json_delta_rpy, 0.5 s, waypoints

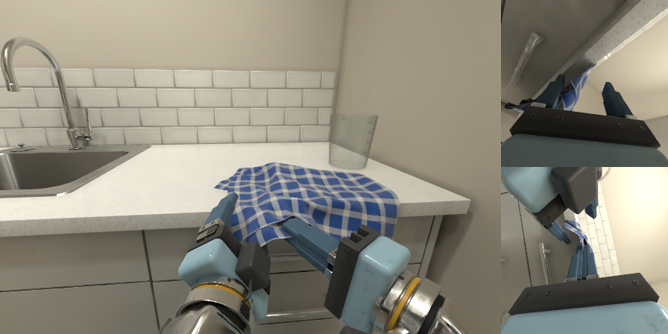R 64 349 916, -53 84 9, 4 -8 100, 2. L -5 382 913, 24 97 10, -57 6 82, 71. Camera -21 94 1089, 9 95 -29, 100 -9 0

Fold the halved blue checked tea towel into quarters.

{"right": {"position": {"x": -0.1, "y": 0.0, "z": -0.1}, "rotation": {"roll": -0.1, "pitch": 0.0, "yaw": 0.0}, "grip": 0.00}, "left": {"position": {"x": -0.1, "y": -3.1, "z": 11.3}, "rotation": {"roll": 2.3, "pitch": 9.9, "yaw": 1.2}, "grip": 0.72}}
